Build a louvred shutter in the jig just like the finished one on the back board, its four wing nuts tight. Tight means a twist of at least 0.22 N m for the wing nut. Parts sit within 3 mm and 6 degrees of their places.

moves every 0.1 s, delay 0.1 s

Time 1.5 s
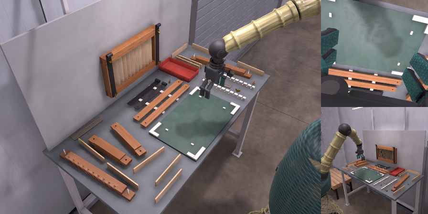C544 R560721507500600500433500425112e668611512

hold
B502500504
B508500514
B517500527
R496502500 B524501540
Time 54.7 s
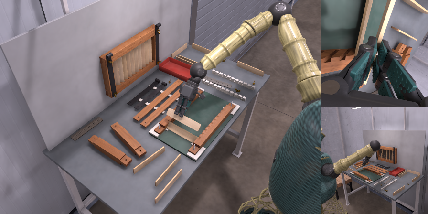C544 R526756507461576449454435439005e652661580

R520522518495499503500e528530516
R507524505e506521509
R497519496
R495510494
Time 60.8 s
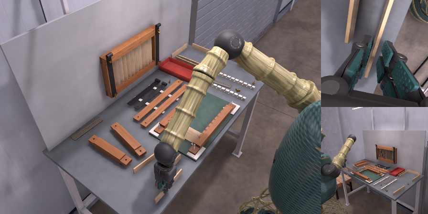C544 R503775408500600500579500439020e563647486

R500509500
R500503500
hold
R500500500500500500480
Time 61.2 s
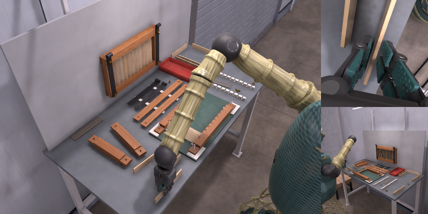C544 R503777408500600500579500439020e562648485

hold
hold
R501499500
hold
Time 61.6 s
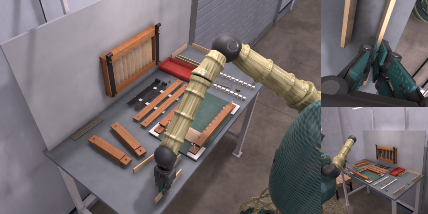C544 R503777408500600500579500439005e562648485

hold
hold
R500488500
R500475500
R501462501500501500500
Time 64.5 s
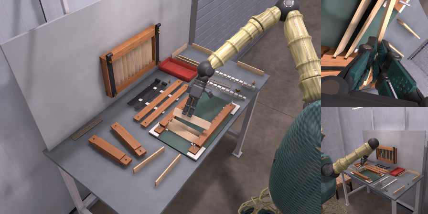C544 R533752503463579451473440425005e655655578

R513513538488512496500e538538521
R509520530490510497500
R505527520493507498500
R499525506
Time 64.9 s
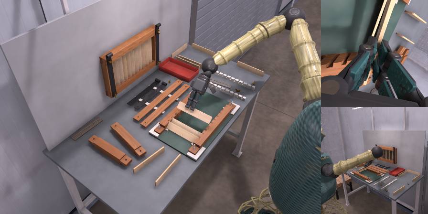C544 R538760519458572444459430441005e667671585

R496519495499501499500
R496510494
hold
hold
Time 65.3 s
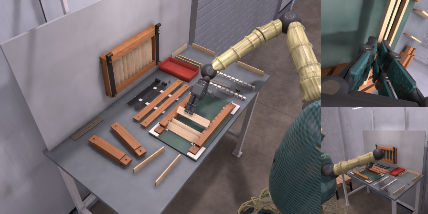C544 R537767518458571444457430443005e664672586

hold
hold
R499499498
hold
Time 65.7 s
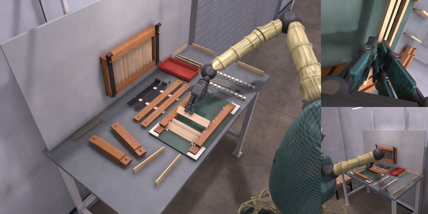C544 R537767518458571444457430443005e663672586

hold
R500500499
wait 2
R498503497500500501500
R497505495
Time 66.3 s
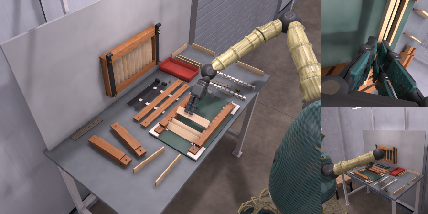C544 R537767518458571444457430443005e663672586

R496506495500500501500
R496506494
R495507493
R495509492
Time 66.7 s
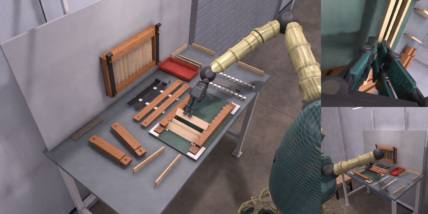C544 R535770515457570444458429443005e659673585

R494510492
R494510492
R494509492
R495508492
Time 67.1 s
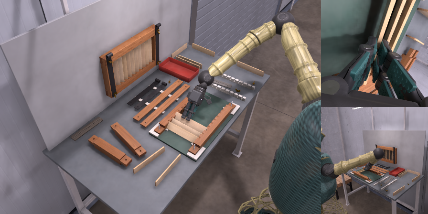C544 R532774512457570444458429444005e653673585

R497505495
hold
hold
R500501499501500500510
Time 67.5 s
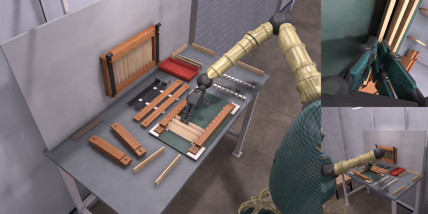C544 R531776511457570443458429444005e651674585

R500500499501500500508
hold
hold
R500500500
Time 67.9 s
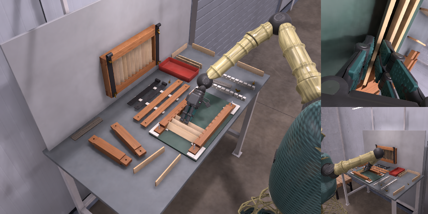C544 R531776510457571444458429443014e651673585

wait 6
R500499500
hold
hold
hold
R505492506
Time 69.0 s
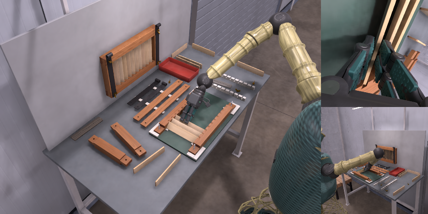C544 R531776511457571444458429443014e651673585

R510482511e524499503
R509468509
R502460503501499500500
R489465488507494501500
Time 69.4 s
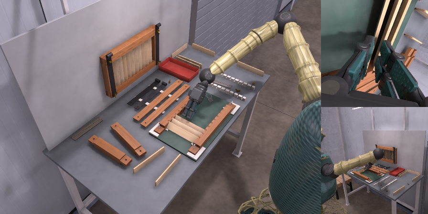C544 R535766515456570444458429443014e660669584

R479475474512489502500
R473487466515486503500e450461474
R471496464517485503506e443464469
R472500464517484502500e442467465
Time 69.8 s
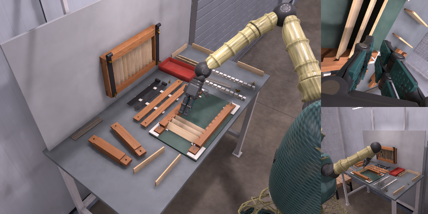C544 R525757503463579451472440425014e640653573

R472501464516484502500
R471500464515483502500
R473501464515483501500
R472501465514482500500
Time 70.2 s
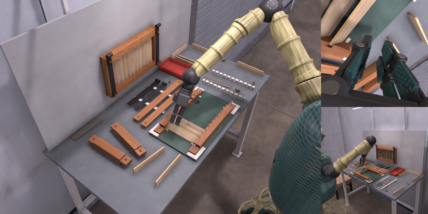C544 R512758486473590465499463407020e616641555

R472501465514482500500e453492461
R472501465513482499500
R472501465513482498500
R472501465512481498500
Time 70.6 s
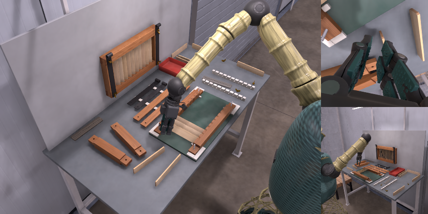C544 R501758472482595476522480405020e596639537

R472502464511481498500e459507461
R473503465511481497500e460511460
R473503465511481496500e462513458
R474502467510482496500e465514460
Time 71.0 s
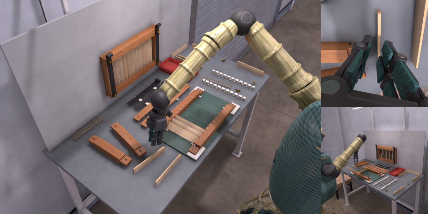C544 R488759456493599489549494413020e578644519

R477502471508484496500
R483504479506488497500
R489504486504492498500
R495502494
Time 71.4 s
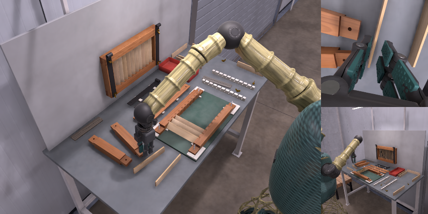C544 R479761445500600499567500426020e567649506

R499501498500499500500
hold
hold
R501510500
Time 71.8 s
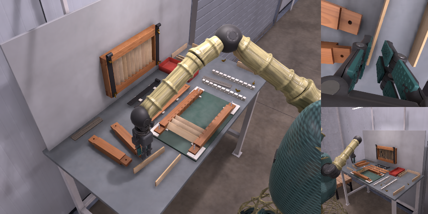C544 R479761444501600500569500427020e567650506

R501521500
R500528500e492513499
R500528499500500501500e492514499
R501525499e493512499
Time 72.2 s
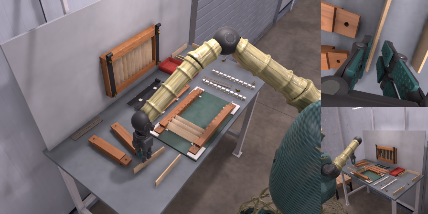C544 R479771444500600500568500427020e564655505

R500518500e495509499
R500509500
hold
hold
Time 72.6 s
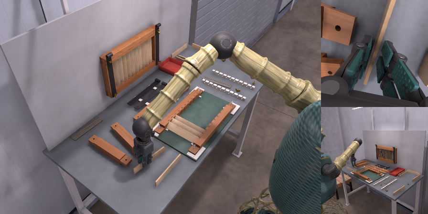C544 R479777444500600500569500427020e562657505

R500499500500500500480
R500500500
hold
hold
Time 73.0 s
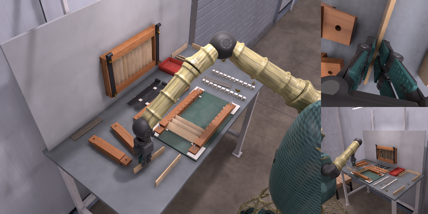C544 R479777444500600500569500427005e562657505

hold
hold
R500488500
R500475500
R501462501
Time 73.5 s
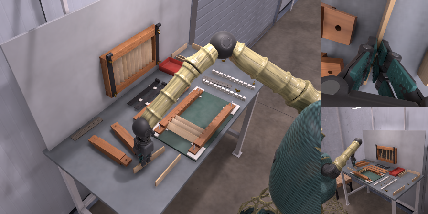C544 R479774444500600500568500427005e564654505

R503455503500502500500e516478508
R510457512497506502500e524476520
R518464523494511503500e532475530
R524476530493514503500e535479536
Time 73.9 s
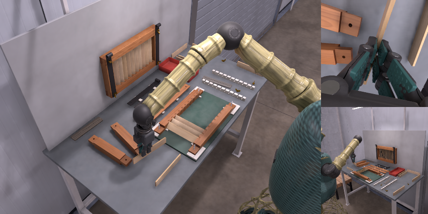C544 R482756447497600497563500423005e575643513

R525486532492515504500e536484538
R525492531492515503500e537487538
R526493532491516503500e538490538
R526493533491515503500e539492538
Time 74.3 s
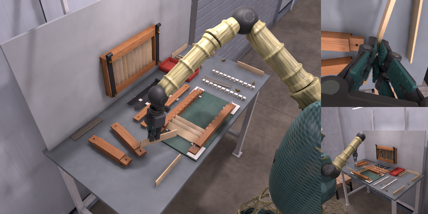C544 R493749462489599487544493411005e591637530

R527494533491515502500e540495537
R526494533490515501500e541498536
R526496533490515501500e541501535
R525498532490515501500e541505534
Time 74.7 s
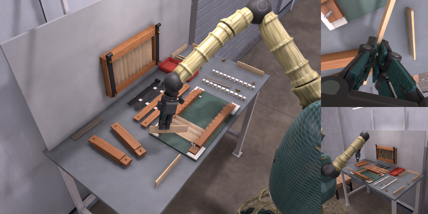C544 R504747476481595476522480405005e610635546

R526501532490515500500e542508534
R526501532490514500500
R526503533489514500500
R526505532489514499500
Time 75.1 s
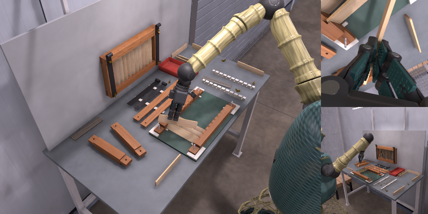C544 R516747491474590466501465406005e629640561

R526506532488514499500
R525507533488513499500e546528532
R525509532488513498500e546531531
R526510533488513497500
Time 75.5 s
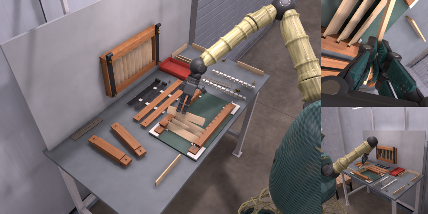C544 R527750506466583456481449416005e649651574

R526510532487512498500
R526510531487512498500
R525513531488511497500
R519521525490509497500
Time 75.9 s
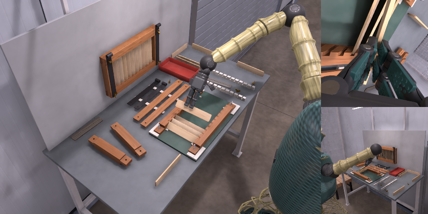C544 R539754520460575448464434433005e670666584

R512527515492507498500e517530510
R503525503e502519506
R496518495e489506502
R496509494e490500500
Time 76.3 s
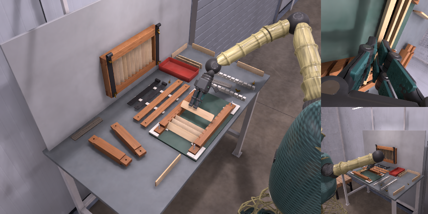C544 R543765526457571444458429443005e672675587

hold
hold
R500500500
R499501499
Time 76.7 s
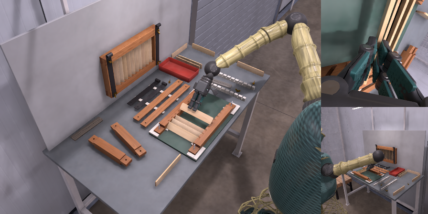C544 R542766525457571444458430443005e672675587

R498503496
R497506494
R495508493
R494509492499500500500
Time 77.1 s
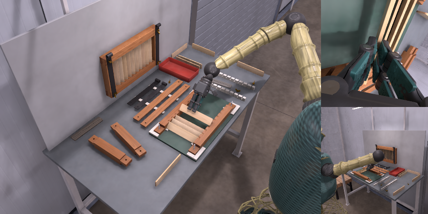C544 R541768523457571444457430443005e669675587

R493511491
R493512490
R492512490
R494510491
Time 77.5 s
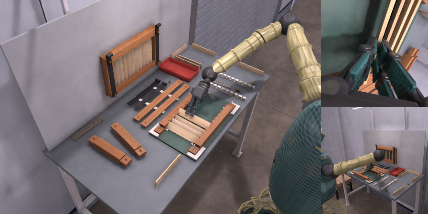C544 R538773519457571443458429444005e662676587

R497506495
R499502498
hold
hold
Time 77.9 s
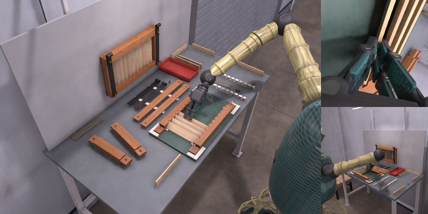C544 R536776517457570444458429444005e660676587

R500500499500500499510
R500500499500500499508
hold
hold
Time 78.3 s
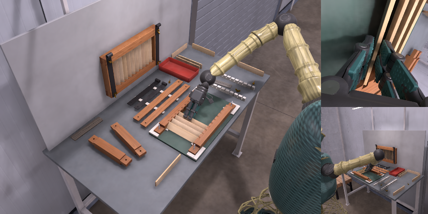C544 R536776517458571443457429444014e659675586

hold
hold
R505492506
R509482511
R508469509e523492499
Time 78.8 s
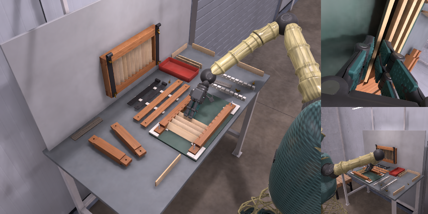C544 R538772520457571444457429444014e664674586

R503462503502499501500e518486496
R495465487507495502500e497473490
R488474471511490503500
R483487461514486503500
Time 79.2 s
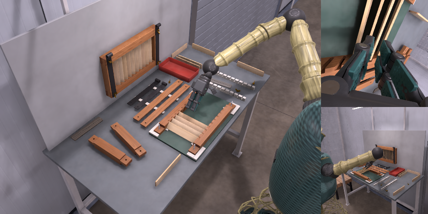C544 R537758515459574447464434434014e663664583

R482496458516484503506
R483500458516484503500e448462471
R483500457515483504500
R483500457514483503500
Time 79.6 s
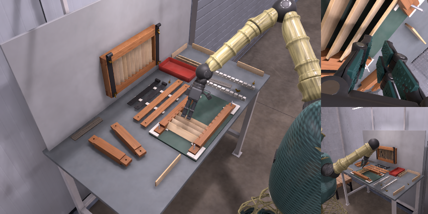C544 R530757497467584457487451414020e640647570

R483500458514483502500
R483500458514482502500
R483501458514482501500e453480459
R483501459513482500500
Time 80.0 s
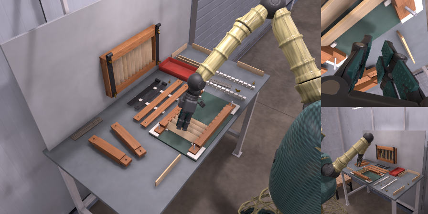C544 R522758478476592468513470405020e618635551

R483501459512481500500
R483501458512481499500
R483501458512481499500
R483502458511480498500e461502463
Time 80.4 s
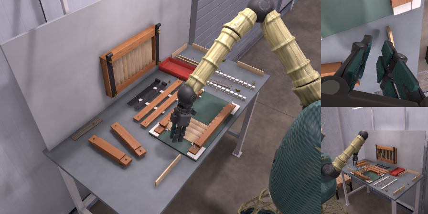C544 R515758460485597480540488409020e599631532

R483502458510480497500e462507465
R483502459510480497500e463508463
R483502458509480497500
R485503461508482496500
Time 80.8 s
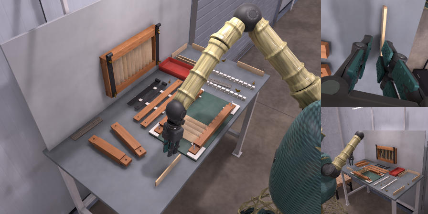C544 R507759441494600492566498425020e583635516

R487503467507484496500
R491504476505488497500
R494504485503493499500
R497502493501496500500e494506495
